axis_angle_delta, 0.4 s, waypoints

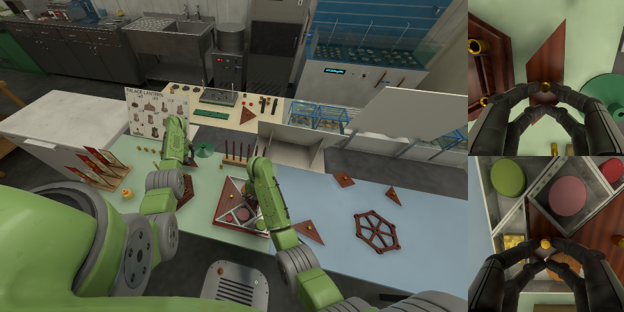R 445 5 910, 0 -1 -100, -2 100 -1, 14, tips 18 -15 146, 18 15 146, -18 7 145, -18 -7 146. L 575 396 911, 0 0 -100, 100 0 0, 9, tips 19 11 146, 18 -14 146, -18 -5 145, -18 5 145. Base. Camera 107 20 1656, 59 14 -79, 24 -97 0

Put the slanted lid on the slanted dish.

right position: 0.0 0.1 0.0; gripper: 3.6; thumb: 0.0 -1.0 0.0; index: 0.0 1.4 0.0; middle: 0.0 1.4 0.1; ring: 0.0 -1.4 0.1
left position: 0.0 0.0 0.0; rotation: 1.00 -0.09 0.03 0.1; gripper: 0.0; thumb: 0.0 -2.6 -1.5; index: 0.0 3.8 -2.5; middle: 0.0 3.5 -2.5; ring: 0.0 -3.4 -2.5
